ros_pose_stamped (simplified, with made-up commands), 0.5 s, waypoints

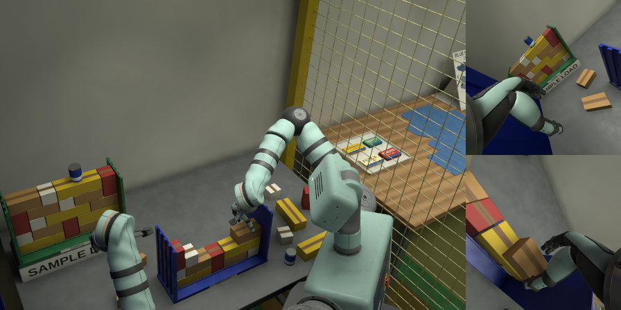R 387 -144 143, -32 -15 -94, 80 -57 -18, 63, tips 13 1 105, 18 77 105, 4 77 105. L 599 259 276, 0 -2 -100, -91 42 -1, 63, tips 13 -2 105, 18 -77 105, 3 -77 105. Base. Camera 11 903 1188, 31 -75 -58, -91 -42 5
right_pose: {position: {x: 0.3869, y: -0.1445, z: 0.1427}, orientation: {x: -0.867, y: -0.465, z: 0.180, w: 0.007}}
right_gripper: {position: 0.0633}
right_thumb: {thumb_x: 0.0126, thumb_y: 0.0011, thumb_z: 0.1047}
right_index: {index_x: 0.0176, index_y: 0.0769, index_z: 0.1054}
right_middle: {middle_x: 0.0035, middle_y: 0.0771, middle_z: 0.1054}
left_pose: {position: {x: 0.5987, y: 0.2594, z: 0.2764}, orientation: {x: 0.540, y: -0.842, z: 0.007, w: 0.003}}
left_gripper: {position: 0.0626}
left_thumb: {thumb_x: 0.0126, thumb_y: -0.0016, thumb_z: 0.1047}
left_index: {index_x: 0.0181, index_y: -0.0766, index_z: 0.1054}
left_middle: {middle_x: 0.0034, middle_y: -0.0770, middle_z: 0.1053}
base: {forward: 0.0000, left: 0.0000, turn_left: 0.000}

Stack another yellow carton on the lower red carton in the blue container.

right_pose: {position: {x: 0.4200, y: -0.1477, z: 0.2368}, orientation: {x: -0.795, y: -0.579, z: 0.181, w: -0.017}}
right_gripper: {position: 0.0631}
right_thumb: {thumb_x: 0.0127, thumb_y: 0.0017, thumb_z: 0.1046}
right_middle: {middle_x: 0.0036, middle_y: 0.0768, middle_z: 0.1054}
left_pose: {position: {x: 0.5983, y: 0.2598, z: 0.2766}, orientation: {x: 0.540, y: -0.842, z: 0.007, w: 0.002}}
left_gripper: {position: 0.0630}
left_index: {index_x: 0.0181, index_y: -0.0767, index_z: 0.1054}
left_middle: {middle_x: 0.0034, middle_y: -0.0771, middle_z: 0.1053}
base: {forward: 0.0000, left: 0.0001, turn_left: 0.000}
